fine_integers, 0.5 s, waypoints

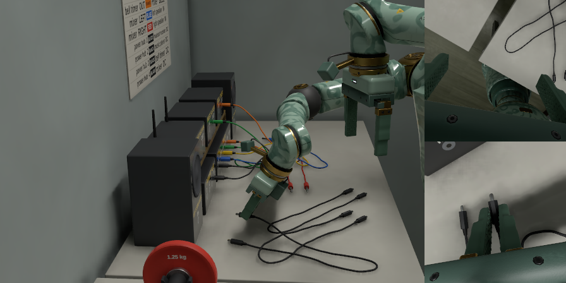R 617 -66 57, 41 -29 -87, -58 -81 -1, 11. L 471 214 302, 0 0 -100, 0 -100 0, 110. Base. Camera 934 1148 622, -19 -94 -30, -98 21 -4
61732,-6621,5668,27534,-8910,7411,1076,47069,21425,30193,31376,-17,-22,11000,0,0,0

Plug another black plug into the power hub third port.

59035,-20395,9429,28441,-6620,7798,26,47064,21348,30199,31387,-18,-21,11000,5,-1,1
